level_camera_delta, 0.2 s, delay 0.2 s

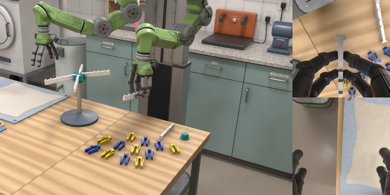R -496 575 1841, 0 100 0, -40 0 -91, 126, tips 18 -74 147, 18 74 147, -18 74 147, -18 -74 147. L -2 584 1457, -6 100 -5, 64 0 -77, 3, tips 18 8 147, 18 -11 147, -18 -10 147, -18 9 146. Base. Camera 741, 2 38 92, 100 -5 0

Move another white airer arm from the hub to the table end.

R500500500500500500500m500500500 L570573489500467499497t500489495i500517493m500514494r500487495 B500500500
